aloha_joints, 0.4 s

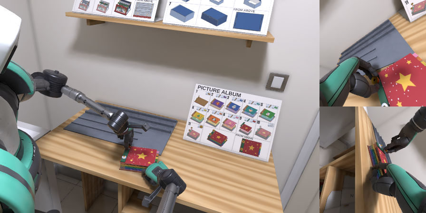R joints 47 16 -63 72 87 -45 -84, 495 102 0, 32 30 -90, -27 94 22, 0, tips 33 78 94, 29 110 121, 6 40 64, -10 37 59, -22 37 54. L joints 62 60 -81 118 32 -100 117, 441 289 66, 2 5 -100, -51 -86 -5, 17, tips 15 -30 125, 24 -63 126, 6 -62 126, -10 -41 66, -21 -39 60. Torso joints 297. Base. Camera 171 -475 679, 42 78 -45, 89 -44 8
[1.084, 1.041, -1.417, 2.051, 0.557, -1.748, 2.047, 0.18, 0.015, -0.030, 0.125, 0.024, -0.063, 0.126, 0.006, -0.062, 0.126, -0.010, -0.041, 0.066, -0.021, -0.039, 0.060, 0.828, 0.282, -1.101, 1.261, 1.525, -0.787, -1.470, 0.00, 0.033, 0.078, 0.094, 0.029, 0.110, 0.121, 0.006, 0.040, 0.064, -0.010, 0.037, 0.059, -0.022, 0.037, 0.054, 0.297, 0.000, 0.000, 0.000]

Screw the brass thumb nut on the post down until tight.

[1.084, 1.039, -1.418, 2.051, 0.557, -1.748, 2.047, 0.00, 0.017, -0.048, 0.118, 0.022, -0.051, 0.122, 0.005, -0.053, 0.121, -0.010, -0.041, 0.063, -0.020, -0.039, 0.056, 0.829, 0.281, -1.103, 1.260, 1.520, -0.785, -1.466, 0.00, 0.033, 0.078, 0.094, 0.029, 0.108, 0.122, 0.006, 0.040, 0.064, -0.010, 0.037, 0.059, -0.022, 0.037, 0.055, 0.297, 0.000, 0.000, 0.000]
